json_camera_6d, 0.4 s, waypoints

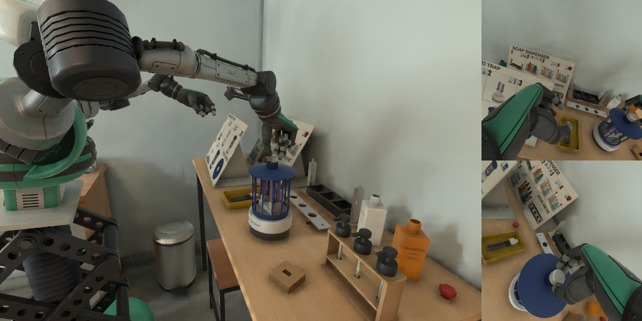R 93 -12 686, -1 95 31, 65 -23 72, 29, tips 13 24 124, 24 70 125, 6 66 124, -9 40 60, -21 40 55. L -120 -173 897, 52 78 -35, -75 21 -63, 17, tips 15 -25 124, 16 -69 125, 7 -43 74, -10 -40 66, -22 -39 60. Camera 442, 0 -95 -31
{"right": {"position": [0.093, -0.012, 0.686], "rotation": [-0.759, -0.208, 0.616, 0.651, -0.232, 0.723], "gripper": 0.029, "thumb": [0.013, 0.024, 0.124], "index": [0.024, 0.070, 0.125], "middle": [0.006, 0.066, 0.124], "ring": [-0.009, 0.040, 0.060], "little": [-0.021, 0.040, 0.055]}, "left": {"position": [-0.120, -0.173, 0.897], "rotation": [0.423, -0.584, -0.693, -0.745, 0.211, -0.632], "gripper": 0.017, "thumb": [0.015, -0.025, 0.124], "index": [0.016, -0.069, 0.125], "middle": [0.007, -0.043, 0.074], "ring": [-0.010, -0.040, 0.066], "little": [-0.022, -0.039, 0.060]}}

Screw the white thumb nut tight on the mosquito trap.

{"right": {"position": [0.093, -0.012, 0.687], "rotation": [-0.996, 0.026, -0.089, -0.093, -0.310, 0.946], "gripper": 0.037, "thumb": [0.014, 0.020, 0.124], "index": [0.024, 0.073, 0.125], "middle": [0.006, 0.072, 0.125], "ring": [-0.009, 0.040, 0.063], "little": [-0.021, 0.039, 0.058]}, "left": {"position": [-0.120, -0.172, 0.898], "rotation": [0.423, -0.585, -0.693, -0.746, 0.210, -0.632], "gripper": 0.017, "thumb": [0.015, -0.025, 0.124], "index": [0.015, -0.069, 0.125], "middle": [0.006, -0.044, 0.074], "ring": [-0.010, -0.040, 0.065], "little": [-0.021, -0.039, 0.059]}}
